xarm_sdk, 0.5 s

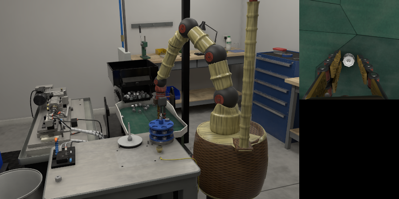R 405 -331 -28, 3 2 -100, 49 -87 0, 38. Base. Camera 275 1406 690, 11 -95 -31, -99 -10 -4
arm.set_servo_cartesian([404.9, -330.6, -28.1, -180.0, -2.0, 29.3])
arm.set_gripper_position(242)
base.move(0.0, 0.0, 0.0)

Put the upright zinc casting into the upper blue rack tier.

arm.set_servo_cartesian([403.4, -330.8, -29.1, -179.7, -0.1, 29.3])
arm.set_gripper_position(0)
base.move(0.2, 0.2, 0.0)
